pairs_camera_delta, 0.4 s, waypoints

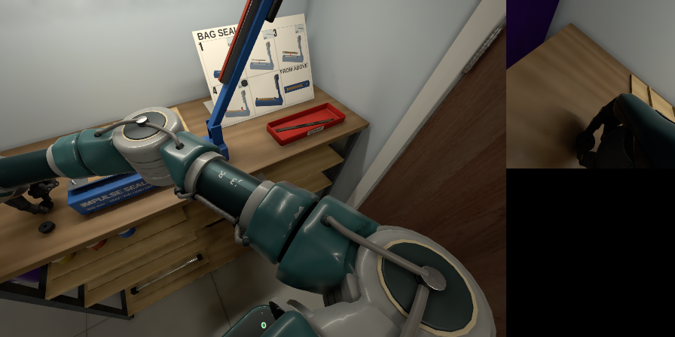R -521 88 513, 0 65 76, -42 -69 59, 10, tips 16 29 124, 15 65 125, 6 44 69, -10 40 60, -21 40 54. Base. Camera 472, 0 -64 -76

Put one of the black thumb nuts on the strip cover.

position x=+0 y=-11 z=-13 rotation rx=+0.1 ry=+0.6 rz=+0.8 grip=-10 thumb thumb_x=+1 thumb_y=+16 thumb_z=-4 index index_x=+2 index_y=-16 index_z=-5 middle middle_x=+0 middle_y=+0 middle_z=-4 ring ring_x=+0 ring_y=+1 ring_z=-3 little little_x=+0 little_y=+1 little_z=-3 | base forward=+0 left=+0 turn_left=+0.0
